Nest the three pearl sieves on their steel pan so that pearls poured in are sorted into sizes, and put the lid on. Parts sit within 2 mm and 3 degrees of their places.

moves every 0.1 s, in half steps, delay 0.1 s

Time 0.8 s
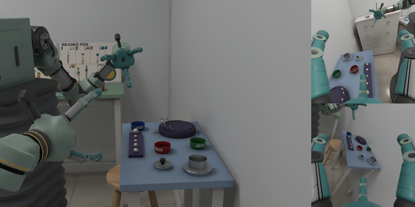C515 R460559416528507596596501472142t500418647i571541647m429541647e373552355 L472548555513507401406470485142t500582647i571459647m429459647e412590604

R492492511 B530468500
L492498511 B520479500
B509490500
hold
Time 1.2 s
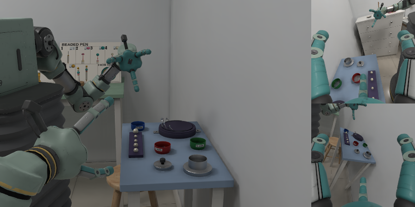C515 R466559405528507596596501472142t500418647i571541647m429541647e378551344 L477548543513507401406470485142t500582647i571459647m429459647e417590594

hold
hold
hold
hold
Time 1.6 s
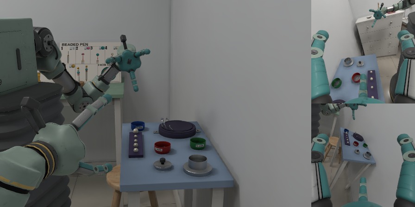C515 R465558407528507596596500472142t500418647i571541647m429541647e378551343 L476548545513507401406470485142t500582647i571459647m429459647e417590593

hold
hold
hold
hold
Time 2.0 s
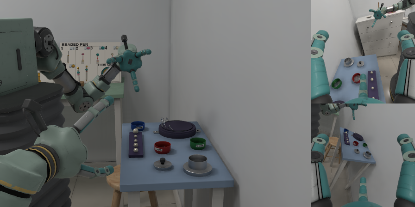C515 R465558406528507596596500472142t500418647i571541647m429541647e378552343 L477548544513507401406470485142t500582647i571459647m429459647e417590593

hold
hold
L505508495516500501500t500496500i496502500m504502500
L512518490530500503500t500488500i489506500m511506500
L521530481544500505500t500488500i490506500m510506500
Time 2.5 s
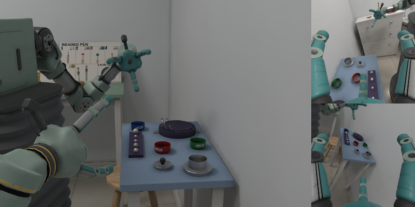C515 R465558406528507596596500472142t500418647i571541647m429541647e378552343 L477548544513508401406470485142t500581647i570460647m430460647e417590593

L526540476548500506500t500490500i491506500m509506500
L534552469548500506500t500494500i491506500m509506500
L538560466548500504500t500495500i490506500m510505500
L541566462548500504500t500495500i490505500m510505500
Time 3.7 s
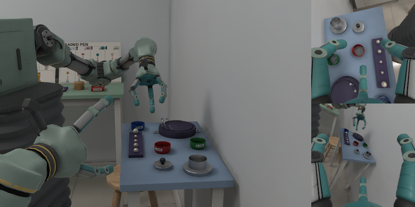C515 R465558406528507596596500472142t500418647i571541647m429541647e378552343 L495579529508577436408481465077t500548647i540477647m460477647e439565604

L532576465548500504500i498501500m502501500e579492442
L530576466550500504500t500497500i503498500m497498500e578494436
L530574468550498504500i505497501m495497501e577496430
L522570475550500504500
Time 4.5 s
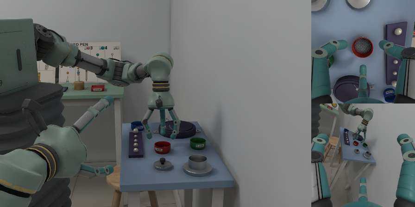C515 R465558406528507596596500472142t500418647i571541647m429541647e378552343 L504604521501599485409495459073t500545646i539478647m461478647e462561586

hold
hold
hold
hold
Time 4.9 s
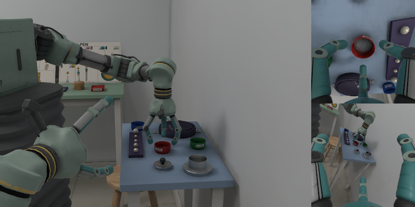C515 R465558406528507596596500472142t500418647i571541647m429541647e378552343 L504606522500600500409500458073t500545646i539478647m461478647e468556581

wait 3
L496496501
hold
hold
L498496502
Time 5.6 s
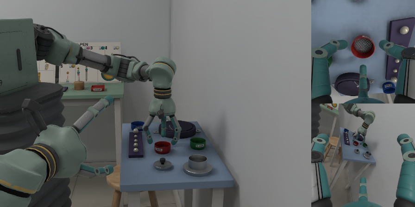C515 R465558406528507596596500472142t500418647i571541647m429541647e378552343 L504606522500600500409500458073t500545646i539478647m461478647e468556581

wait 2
L500512500
L502526500e503500494
L500536500e501502496
L500536500e500502498
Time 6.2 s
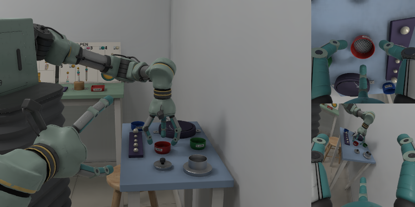C515 R465558406528507596596500472142t500418647i571541647m429541647e378552343 L504608522500600500409500458073t500545646i539478647m461478647e467557581

L498524502
hold
hold
Lt500496500i496502500m504502500
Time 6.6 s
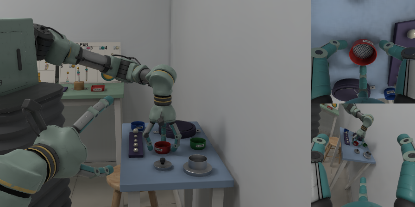C515 R465559406528507596596501472142t500418647i571541647m429541647e378552343 L504613522500600500409500458073t500545646i539478647m461478647e467557581

Lt500488500i490506500m510506500
Lt500488500i490506500m510506500
Lt500489500i490506500m510506500
Lt500498500i496503499m504502499
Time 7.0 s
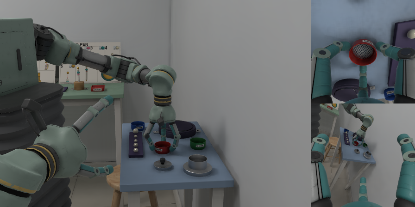C515 R465558406528507596596500472142t500418647i571541647m429541647e378552343 L504613522500600500409500458056t500536646i531482647m469482647e467557582

Lt500495498i492505497m508505497
Lt500493497i489507495m511507495
Lt500492497i489506496m511506496
Li490505497m510505497
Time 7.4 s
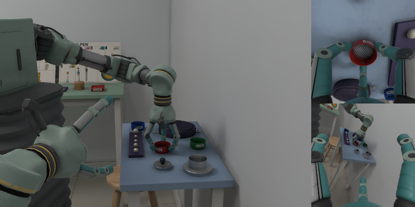C515 R465558406528507596596500472142t500418647i571541647m429541647e378552343 L504613522500600500409500458053t500535646i530483646m470483646e467557582

hold
hold
L503482494
L511468486500498500500e521476483
L529454460500496500500e539464460
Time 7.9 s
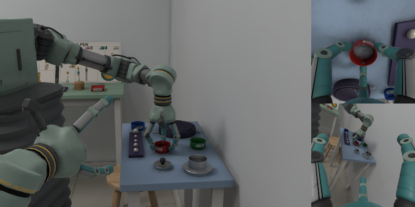C515 R465558406528507596596500472142t500418647i571541647m429541647e378552343 L505612521500600500409500458053t500535646i530483646m470483646e467557581

L543448436500492500500e552462434
L559448414500490500500e562456409
L565450401500488500500
L570454396500488500500
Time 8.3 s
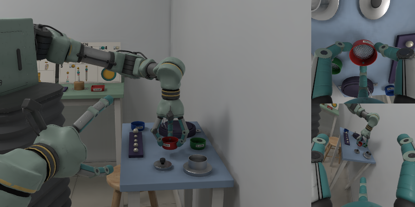C515 R465558406528507596596500472142t500418647i571541647m429541647e378552343 L512604511500600500411500454053t500535646i530483646m470483646e474551573

L572456394500488498500
L572464398500488498500e544458371
L569474404500486498500
L555492426500486498500
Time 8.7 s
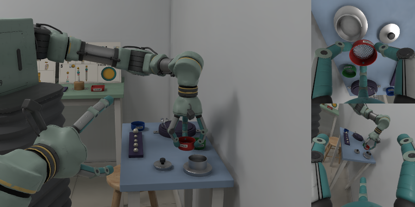C515 R465558406528507596596500472142t500418647i571541647m429541647e378552343 L524598495499600500414500448053t500535646i530483646m470483646e483545555

L539504450498488498500
L520510477498492498500
hold
hold
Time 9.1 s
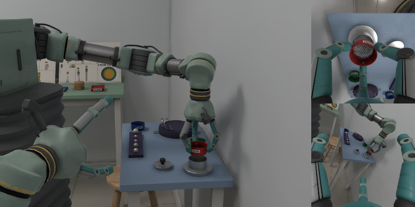C515 R465558405528507596596500472142t500418647i571541647m429541647e378552343 L531599486500600500418500443053t500535646i530483646m470483646e486542541

L498498502
hold
hold
L498508500
L496516499
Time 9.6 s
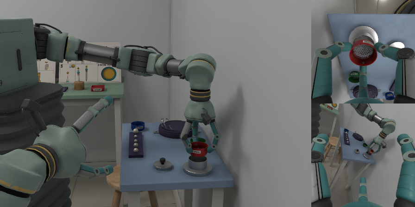C515 R465558406528507596596500472142t500418647i571541647m429541647e378552343 L531599486500600500418500443053t500535646i530483646m470483646e486542541

L496526499
L498526500
L500524500
L500518500
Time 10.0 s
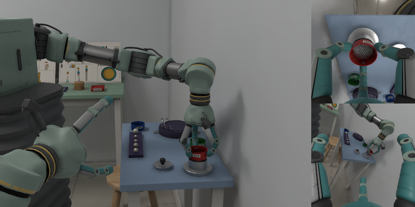C515 R465558406528507596596500472142t500418647i571541647m429541647e378552343 L531603485500600500418500443053t500535646i530483646m470483646e486544540

hold
hold
hold
L500500502500500500500t500495499i493504498m508504498
L500498502t500498500i498502500m503502500
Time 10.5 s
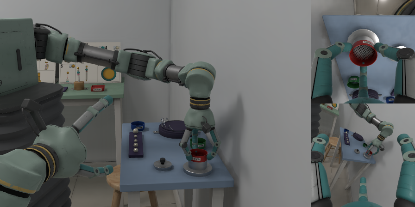C515 R465558406528507596596500472142t500418647i571541647m429541647e378552343 L531605485500600500418500443053t500535646i529483646m469483646e485545540

Lt500501500i501500500m499500500
Lt500502500i502499500m498499500
Lt500503500i503498500m498498500
Lt500504500i504498500m497498500
Lt500507500i507496500m494496500
Li506496500m495496500
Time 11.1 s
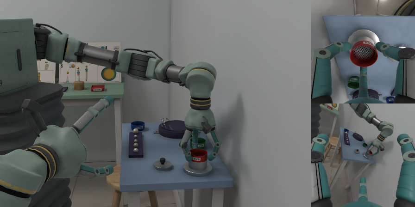C515 R465558406528507596596500472142t500418647i571541647m429541647e378552343 L531605485500600500418500443060t500538646i532481646m466481647e486545539

Lt500504500i505497500
hold
L499498504
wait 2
L499474504
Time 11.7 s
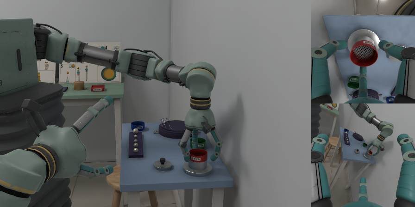C515 R465558406528507596596500472142t500418647i571541647m429541647e378552343 L531605485500600500418500443073t500544646i539477646m461478647e486545540

L501450508
L505428533500508498500
L507424566501516496500
L511448605501522496500
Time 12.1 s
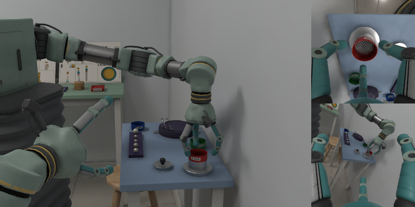C515 R465558405528507596596500472142t500418647i571541647m429541647e378552343 L532599486501600500418501443073t500544646i539477646m461478647e486542541

L515478632501524494500e486490599
L517510645501524494500
L518530647501524494500
L519542643503524494500
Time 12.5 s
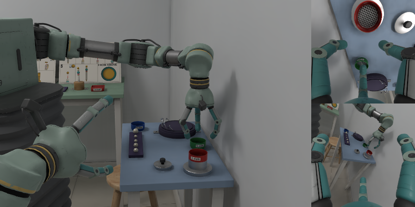C515 R465558406528507596596500472142t500418647i571541647m429541647e378551343 L534594505504600500411503454073t500544646i539477646m461478647e484538557

L517548632503526494500
L511548603503526494500
L506544572501524494500
L502530537501516496500
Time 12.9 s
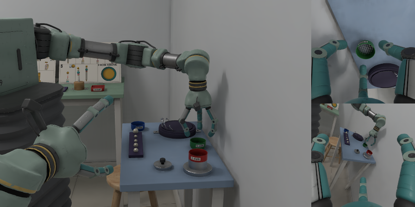C515 R465558406528507596596500472142t500418647i571541647m429541647e378551343 L537601526507600501406507467073t500544646i539477646m461478647e478541571

hold
hold
hold
L498498502
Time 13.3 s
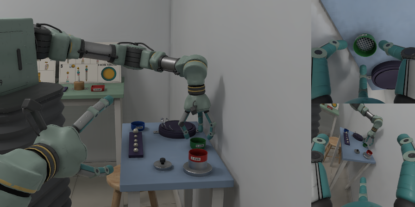C515 R465558406528507596596500472142t500418647i571541647m429541647e378551343 L537605531509600501404508474073t500544646i539477646m461478647e477542574

hold
L498506502
L494520499
L494534497
L494542497
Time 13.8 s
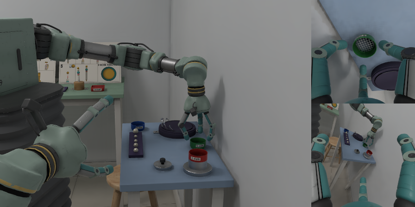C515 R465558406528507596596500472142t500418647i571541647m429541647e378551343 L537607531508600501404508474073t500544646i539477646m461478647e476543574

L498536500
hold
L498508502
hold
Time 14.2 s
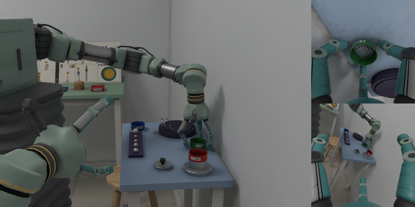C515 R465558406528507596596500472142t500418647i571541647m429541647e378551343 L537613530508600501404508474073t500544646i539477646m461478647e476546573

Lt500492500i493504500m507504500
Lt500488500i490506500m510506500
Lt500489500i490506500m511506500
Lt500499500i498501500m502501499
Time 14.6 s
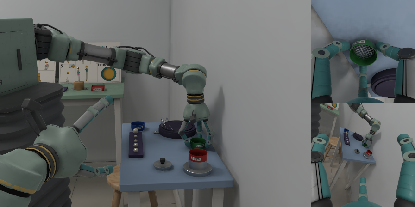C515 R465558406528507596596500472142t500418647i571541647m429541647e378551343 L537613530509600501404508474057t500535646i532481646m468482647e476546573

Lt500497499i495503498m505503498
Lt500493498i491506497m510506497
Lt500491498i489506497m511506497
hold
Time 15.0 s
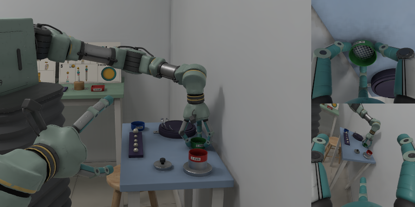C515 R465558406528507596596500472142t500418647i571541647m429541647e378551343 L537613531509600501404508474053t500534646i531483646m470483646e476546573

hold
hold
L498498500
L498498498
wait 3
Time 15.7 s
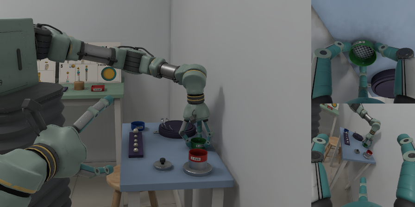C515 R465558406528507596596500472142t500418647i571541647m429541647e378551343 L537613530508600501404508474053t500534646i530482646m470483646e476546573

L498478498
L498458489
L493434466500498500500e515478480
L488422437500494500500
L481420406500490500500
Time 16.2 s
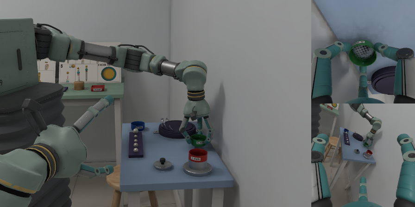C515 R465558406528507596596500472142t500418647i571541647m429541647e378551343 L537609529509600501404508474053t500534646i530482646m470483646e477544573

L477428385500488500500
L473440370500488500500
L472454364500488500500
L472466362500488500500
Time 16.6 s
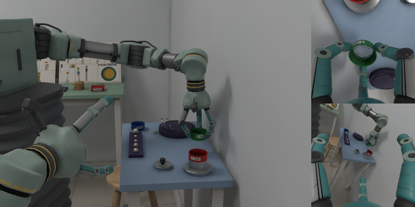C515 R465558406528507596596500472142t500418647i571541647m429541647e378552343 L534597512509600501406508468053t500534646i530482646m470483646e482539564

L475480368500488500500e522498390
L481496395500488500500
L488510427500488500500i490506497m509506497
L494512463500490500500
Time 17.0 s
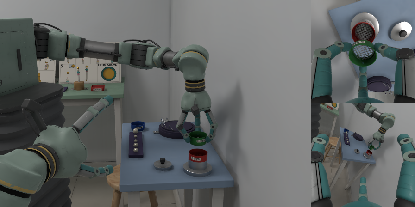C515 R465558406528507596596500472142t500418647i571541647m429541647e378551343 L531593490508600502408508462053t500534646i530482646m470483646e486538548

hold
L498500498
hold
hold
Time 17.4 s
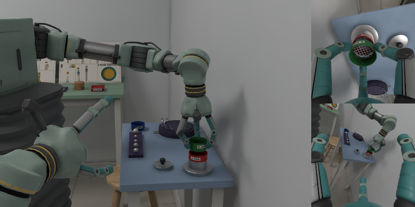C515 R465558406528507596596500472142t500418647i571541647m429541647e378551343 L530595485508600503410508458053t500534646i530483646m470483646e486539543

hold
L502508502498500502500
L505516505495500503500
L503522505
L499522504
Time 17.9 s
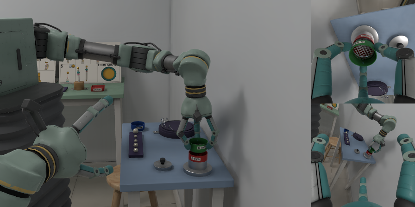C515 R465558405528507596596500472142t500418647i571541647m429541647e378551343 L531596485507600502410508458053t500534646i530483646m470483646e486540543

L498520502
L500514502
L500508502
hold
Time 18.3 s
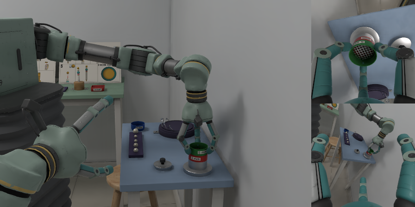C515 R465558406528507596596500472142t500418647i571541647m429541647e378551343 L531600485507600501410506458053t500534646i530483646m470483646e486542543

Li492506498
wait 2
L500500502t500496499i496503499m505503499
L500498502t500499500i499500500m500500501
Lt500501500i501499500m499499500
Lt500502500i502498500m498499500
Lt500504500i504498500m497498500
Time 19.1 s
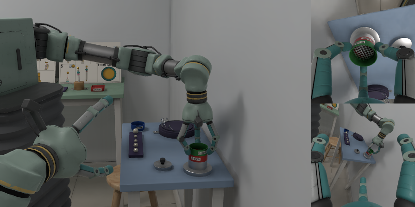C515 R465558406528507596596500472142t500418647i571541647m429541647e378551343 L531600485507600501410506458055t500536647i531482646m468483647e486542542

Lt500508500i507496500m493496500
Lt500508500m494496500
Lt500505500
hold
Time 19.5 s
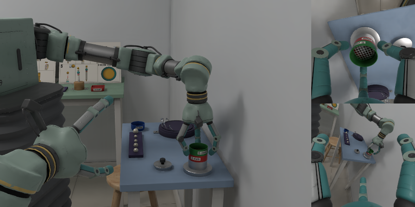C515 R465558406528507596596500472142t500418647i571541647m429541647e378551343 L531600485507600501410506458069t500543647i536479646m463480647e486542542

Lm499499500
L499496504
Li501499500
hold
L497498504
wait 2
L498478502
L497454506
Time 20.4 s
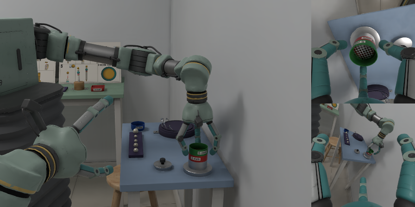C515 R465558406528507596596500472142t500418647i571541647m429541647e378551343 L531600486507600501410506458073t500545647i539477646m461478646e486542543

L488426522500498502500
L476414547
L459426578500496502500
L447448601500494502500
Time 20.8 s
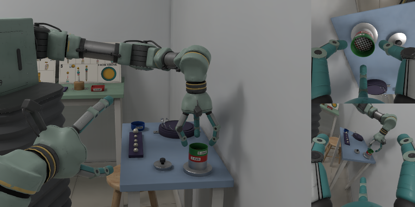C515 R465558405528507596596500472142t500418647i571541647m429541647e378551343 L529590489506600501410506457073t500545647i539477646m461478646e486535550

L440470618500494502500
L437484623499494504500
L437494625499494504500
L434500627499494504500
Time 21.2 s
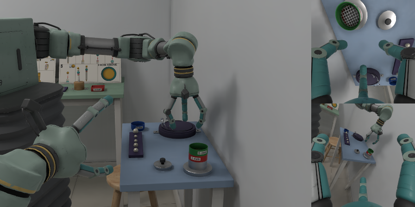C515 R465558406528507596596500472142t500418647i571541647m429541647e378551343 L521585505506600501411505455073t500545647i539477646m461478646e482533565

L432506627499494504500e439512613
L428508626499494504500
L426512628
L426514628500494502500
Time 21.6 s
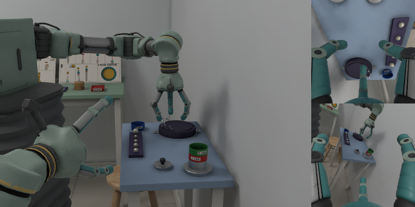C515 R465558406528507596596500472142t500418647i571541647m429541647e378552343 L509586527504600500413503451073t500545647i539477646m461478646e468534589

L428518626500494502500
L429524622500494502500
L431530620502494502500
L432536618502494502500
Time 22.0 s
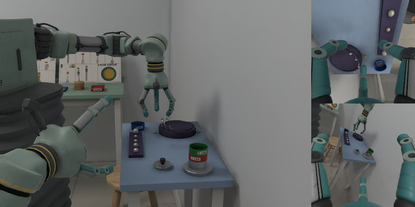C515 R465558406528507596596500472142t500418647i571541647m429541647e378552343 L498589545503600500414503449073t500545647i539477646m461478646e456533602

L434542617499494504500
L436548615499494504500
L442552608500494502500
L449556599500494502500
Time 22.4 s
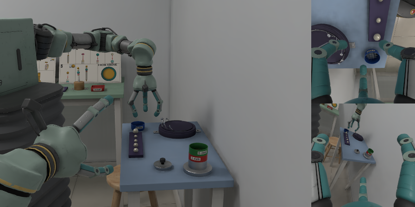C515 R465558406528507596596500472142t500418647i571541647m429541647e378552343 L487595563502600500416501446073t500545647i539477646m461478646e438529615

L462554573500494502500
L476548547
L488532522
L494516509500498500500
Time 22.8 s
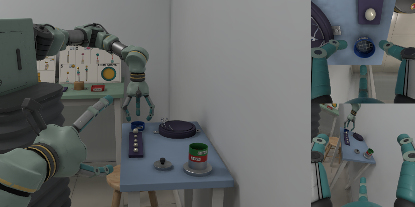C515 R465558406528507596596500472142t500418647i571541647m429541647e378552343 L480604577500600500417500444073t500545647i539477646m461478646e428525619

hold
hold
hold
hold
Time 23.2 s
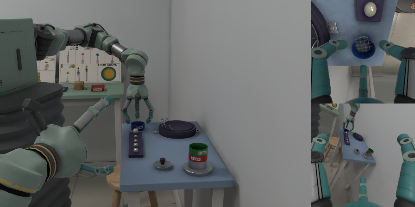C515 R465558406528507596596500472142t500418647i571541647m429541647e378552343 L480607578500600500418500443073t500545647i539477646m461478646e427525619

hold
L498498498
L499498496
hold
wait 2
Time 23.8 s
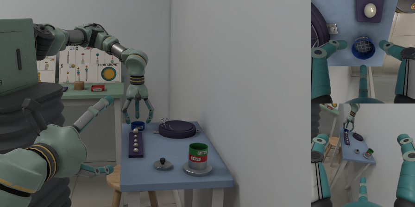C515 R465558406528507596596500472142t500418647i571541647m429541647e378552343 L480607577500600500418500443073t500545647i539477646m461478646e428525619

hold
L498510502
L497522506
L497532506
L497530504
L498522502
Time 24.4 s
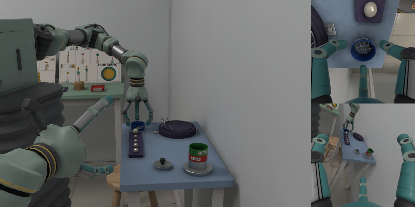C515 R465558406528507596596500472142t500418647i571541647m429541647e378552343 L480610578500600500418500443073t500545647i539477646m461478646e428526619

hold
hold
Lt500496500i497502500m504502500
Lt500488500i490506500m510506500
